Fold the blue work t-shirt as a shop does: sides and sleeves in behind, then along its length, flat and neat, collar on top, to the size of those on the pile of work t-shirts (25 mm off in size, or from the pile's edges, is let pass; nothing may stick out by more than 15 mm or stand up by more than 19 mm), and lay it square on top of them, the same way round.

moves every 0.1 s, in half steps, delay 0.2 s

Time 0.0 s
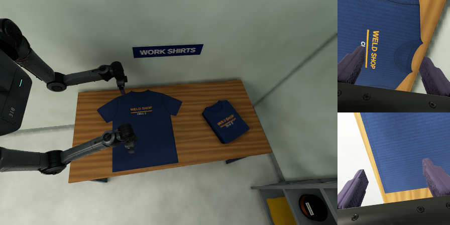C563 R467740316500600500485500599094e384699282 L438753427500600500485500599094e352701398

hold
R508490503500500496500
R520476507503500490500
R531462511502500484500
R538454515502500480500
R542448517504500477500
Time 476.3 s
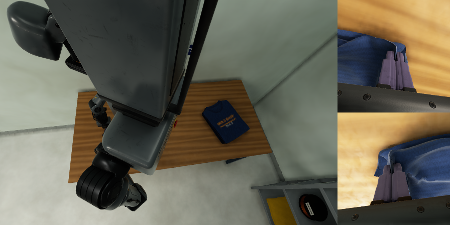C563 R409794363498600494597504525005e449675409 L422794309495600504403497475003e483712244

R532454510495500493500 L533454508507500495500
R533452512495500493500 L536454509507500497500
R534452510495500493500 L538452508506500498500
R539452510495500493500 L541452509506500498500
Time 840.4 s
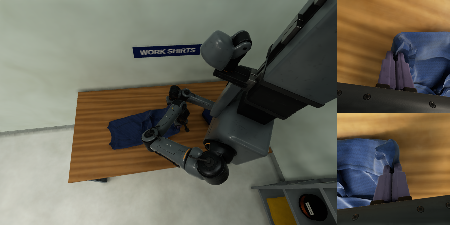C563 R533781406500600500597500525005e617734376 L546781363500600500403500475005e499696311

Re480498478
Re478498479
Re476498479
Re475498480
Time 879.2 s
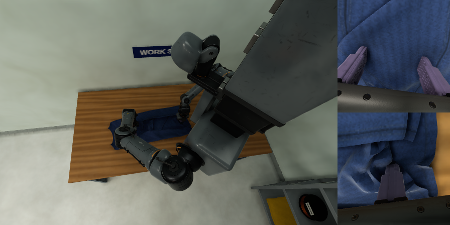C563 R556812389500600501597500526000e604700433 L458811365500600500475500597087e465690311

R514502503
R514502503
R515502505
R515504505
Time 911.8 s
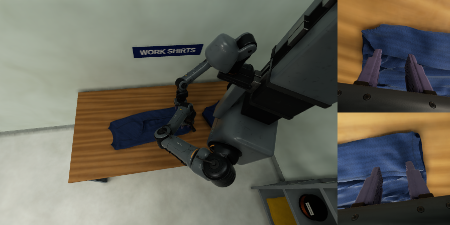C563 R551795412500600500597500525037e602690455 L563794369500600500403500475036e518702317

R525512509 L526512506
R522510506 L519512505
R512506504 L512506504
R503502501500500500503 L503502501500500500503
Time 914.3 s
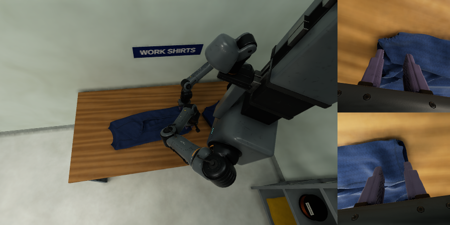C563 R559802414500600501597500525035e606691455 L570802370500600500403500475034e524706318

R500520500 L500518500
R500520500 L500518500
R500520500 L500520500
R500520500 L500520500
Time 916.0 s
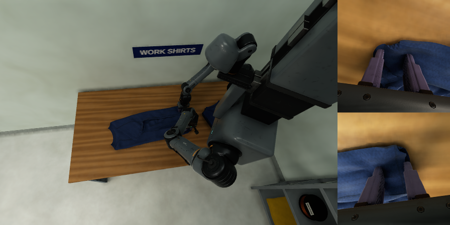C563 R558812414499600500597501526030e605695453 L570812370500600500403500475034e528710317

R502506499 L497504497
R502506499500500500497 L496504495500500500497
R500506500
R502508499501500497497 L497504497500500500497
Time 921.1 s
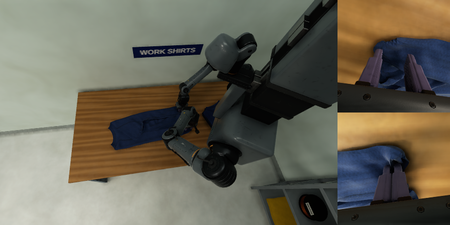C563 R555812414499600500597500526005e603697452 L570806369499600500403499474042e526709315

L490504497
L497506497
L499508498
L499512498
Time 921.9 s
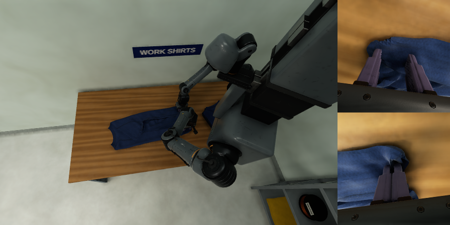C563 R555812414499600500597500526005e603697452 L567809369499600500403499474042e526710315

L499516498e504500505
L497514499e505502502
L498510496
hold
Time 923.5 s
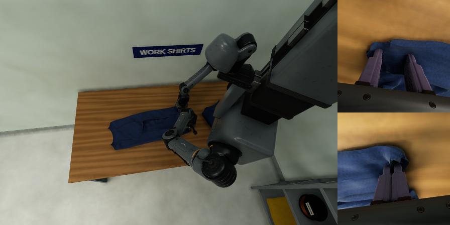C563 R555812414499600500597500526005e603697452 L567812369500600500403500475037e526710315

L496512495498500501500
L495512493498500501496
hold
L493512494499500503495
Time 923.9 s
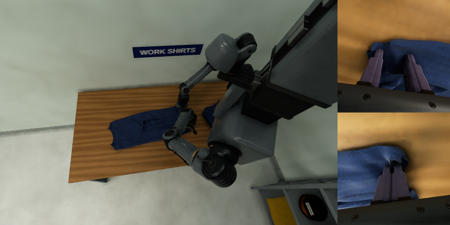C563 R555812414499600500597500526005e603697452 L567812369500600500403500475037e526710315

hold
L495512493500500500497
hold
hold
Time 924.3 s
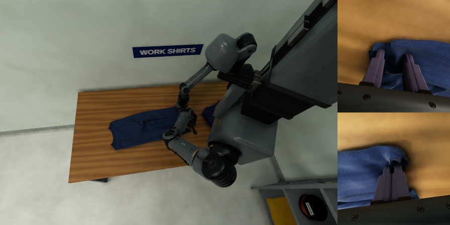C563 R555812414499600500597500526005e603697452 L567812369500600500403500475030e526710315

L495512493
L493512494499500503497
hold
hold
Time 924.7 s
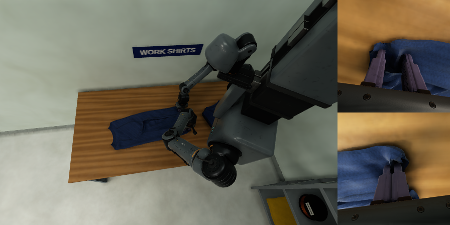C563 R555812414499600500597500526005e603697452 L567812369500600500403500475028e526710315

hold
L493512492498500501496
hold
hold
hold
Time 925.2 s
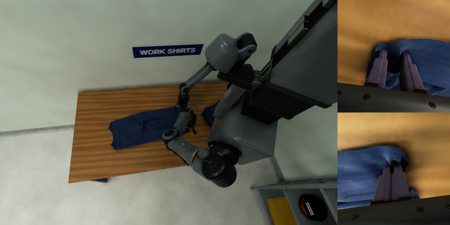C563 R555812414499600500597500526005e603697452 L567812369500600500403500475024e526710315

L493512492499500503496
hold
hold
hold
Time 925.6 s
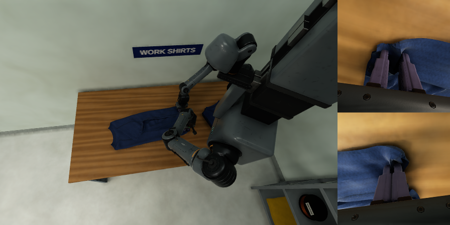C563 R555812414499600500597500526005e603697452 L566812369499600500403500475021e526710315

L493512492498500501497
hold
hold
hold
L493512492501500502496
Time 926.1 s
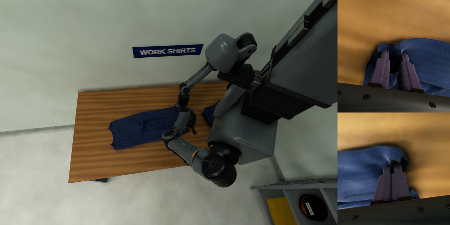C563 R555812414499600500597500526005e603697452 L566812369500600500403500475018e526710315

hold
hold
hold
L493512492498500501496
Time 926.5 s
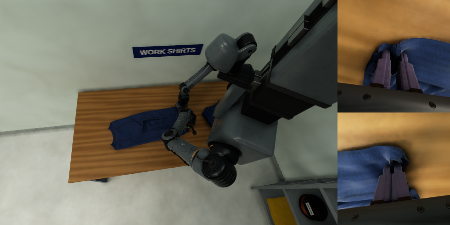C563 R555812414499600500597500526005e603697452 L566812369500600501403500475015e525710315

hold
hold
hold
L493512492499498503497
L492512490499498503497
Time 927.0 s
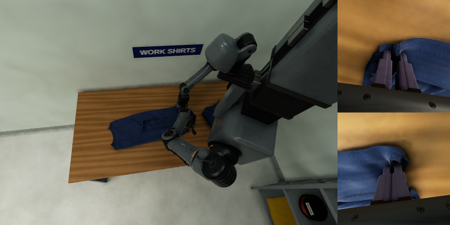C563 R555812414499600500597501526005e603697452 L566812369500600501403500475012e525710314

hold
hold
L493512492498500501497
hold
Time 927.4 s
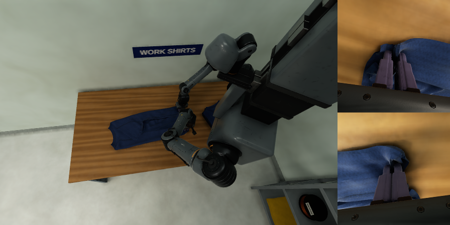C563 R555812414499600500597501526005e603697452 L566812369500600501403500474010e525710314

L493514492
hold
L493512492499500503497
L492514490
L493514492
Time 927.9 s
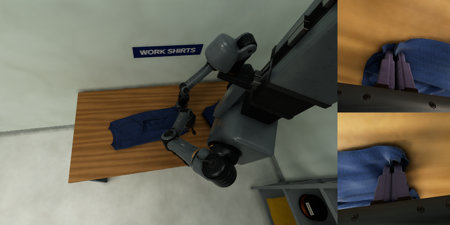C563 R555812414499600500597501526005e603697452 L565812369500600501403500475003e525710314

hold
hold
L492514490499500503490
hold
hold
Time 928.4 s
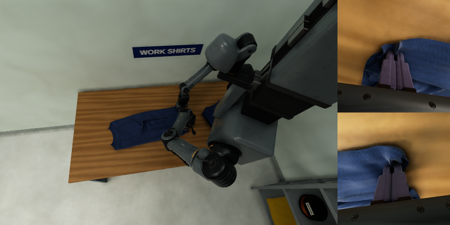C563 R555812414499600500597501526005e603697452 L565812369500600501403500475003e525710314

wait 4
R499504498 L489508489
R497498497 L488502487496498502500
R494492496 L489494489
R492484497499502498500 L491486493
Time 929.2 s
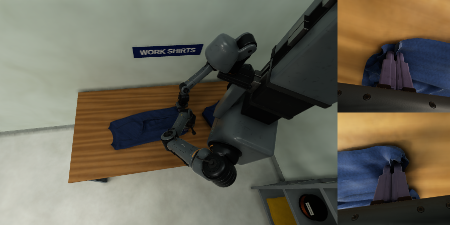C563 R555811414499600500597500526005e603697452 L564812368500600501403500475003e524710314

R490480497 L490480496
R490478497 L490478496
R490478497 L490478496
R490478497 L490478496
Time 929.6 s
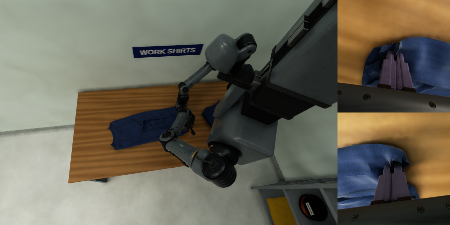C563 R553808413500600500597500525005e602695452 L562808367499600499403499474003e521709312

R488478496 L485480495e483488501
R485478495 L483480496
R485480495 L485478495
R485482495 L485480495
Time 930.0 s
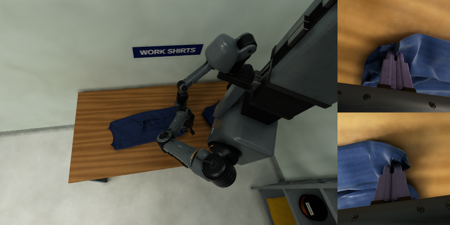C563 R551803412500600500597500525005e600694453 L559803366499600499403499474003e517706311

R483482496 L485482495
R484484498 L486484497
R488488496 L488488498
R492490497e487492501 L490490497
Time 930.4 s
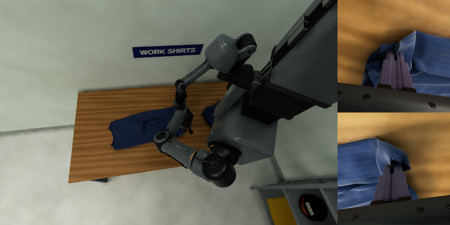C563 R547798411500600500597500525005e598693453 L556799365499600499403499474003e514705310

R493494499 L493494499
hold
hold
hold
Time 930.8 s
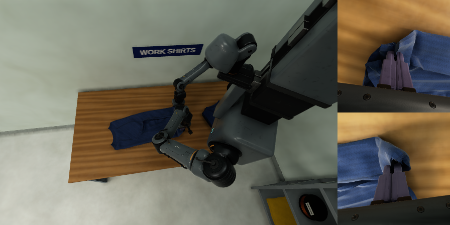C563 R545796411500600500597500525005e596692453 L554797365499600499403499474003e513704309

hold
hold
R495494498 L496494500
R490488497 L490488497
R486484497 L486486497e486486502
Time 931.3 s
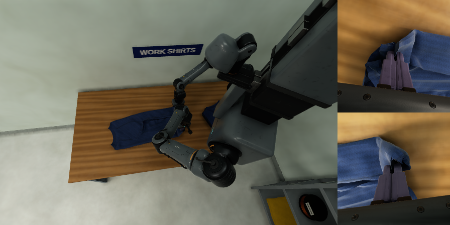C563 R545796411500600500597500525005e596692453 L554796365499600499403499474003e512704309

R485482495 L486484497e483480505
R485480495 L487482499e483478505
R483480496 L484482498e482476503
R483480496 L483480496e478472505
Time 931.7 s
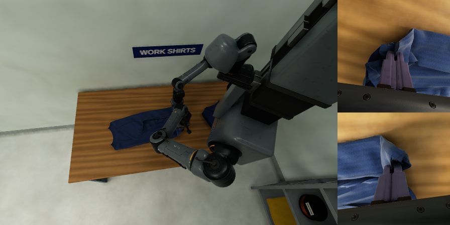C563 R542792410500600500597500525005e594691453 L551793364499600499403499474003e509700310

R481478495 L481478495e477466507
R481476495 L481478495e477470503
R479474496 L479478496e479468502
R477474496 L479478496e477464503
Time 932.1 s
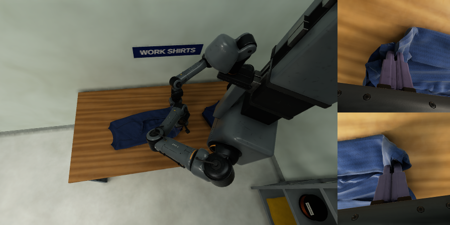C563 R538787409500600500597500525005e590690453 L547788363499600500403499474003e504693310

R476474495 L477474496e478468498
R475474493e474484500 L476474495499500498500e479474491
R475472493e468472502 L476474495e478468494
R474472494e467468503 L476474495e478460498
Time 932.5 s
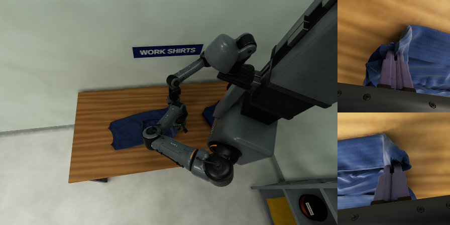C563 R533781408500600500597500525005e585688452 L542782362500600499403500474003e499686310

R474472494e466468501 L476474495e479464496
R473470492e468466500 L474472494
R473470492e467466498 L474472494
R471470492e467464498 L472472494
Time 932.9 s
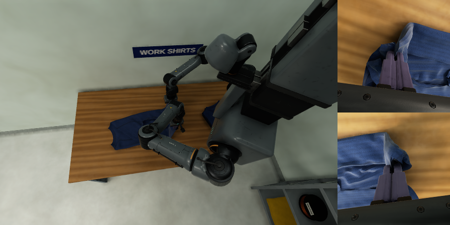C563 R527775406500600500597500525005e578681452 L537776361500600499403500474003e495679309

R472470494e466462497 L474472494e480466489
R471470492e467462494 L474472494e481454495
R471470492e469462493 L472472494e483460490
R471470492e468460491 L471472492e484472483
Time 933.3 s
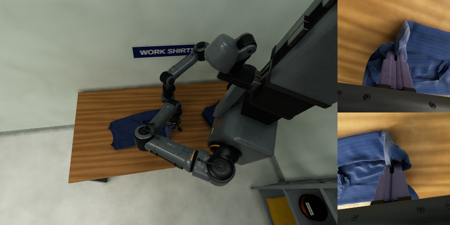C563 R521768405500600500597500525005e570673451 L531770359500600499403500474003e491671306

R469472493e470460491 L473472492e483474481
R468472491e474470489 L471472492e485478480
R470472491e478478489 L471474492e487480479
R470472491e478472489 L471474492
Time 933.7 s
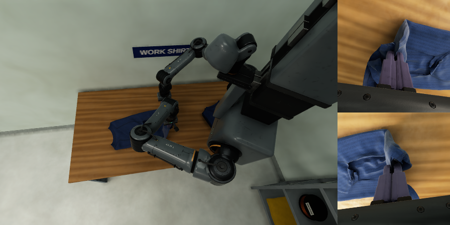C563 R514762403500600500597500525005e563665449 L524764357500600499403500474003e487666302

R471474492500500500500e475468486 L471474492
R469474493e477472486 L471476492
R469474493e479482487 L472476494e491468484
R470476491e481476486 L474478494e492454490
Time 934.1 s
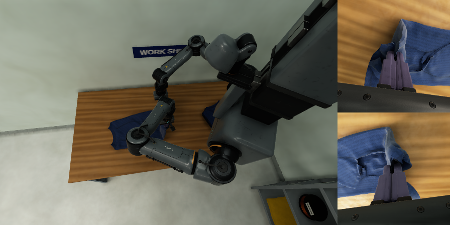C563 R507756401500600500597500525005e558659446 L518758356500600499403500474003e485661298

R471478492e475466482 L471478492e493460488
R471478492e477472481 L471478492
R471478492 L474480494
R471480492 L474480494
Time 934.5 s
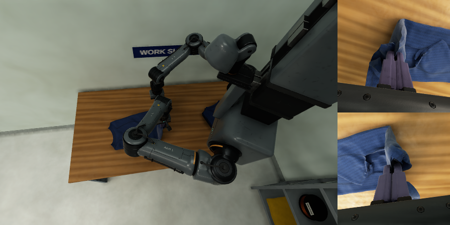C563 R501751399500600500597500525005e553654442 L512753354500600499403500474003e483653295

R471482492e481478480 L474482494
R474482494e481468480 L475484493
R474484494e482476482 L476484495
R476484495 L476484495
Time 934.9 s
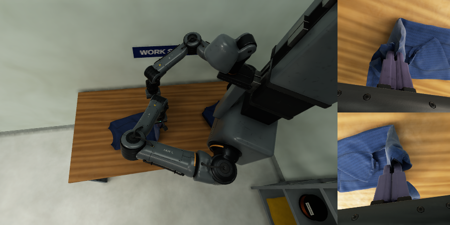C563 R495746398500600500597500525005e549649437 L506749353500600499403500474003e482650291

R478486494 L478486494
R479488496 L481488495
R481488495 L481490495
R481488495 L481490495
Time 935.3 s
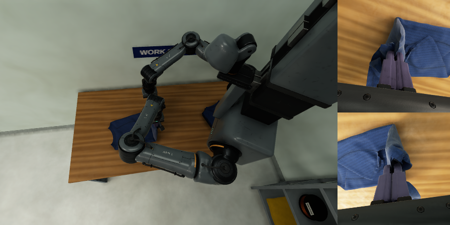C563 R490743396500600500597500525005e546647434 L501746351500600499403500474003e481648288

R485492495e491486489 L486492497
R490496497 L493494499
L497498499
hold
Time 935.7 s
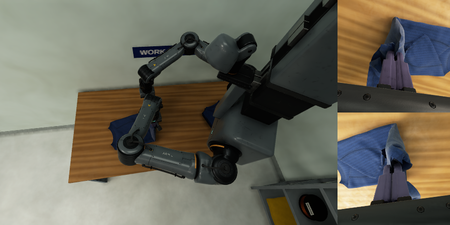C563 R486742396500600500597500525005e544645431 L498744351500600499403500474003e481647286

hold
hold
hold
hold
